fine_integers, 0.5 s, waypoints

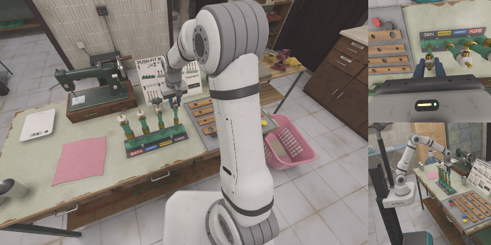R 548 202 249, 0 0 -100, -39 92 0, 25. Camera -1 151 805, 62 1 -78, 1 -100 0
54824,20203,24923,-6185,30793,-41,2471

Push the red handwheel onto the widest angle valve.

54751,20207,26862,-6198,30835,-26,6170
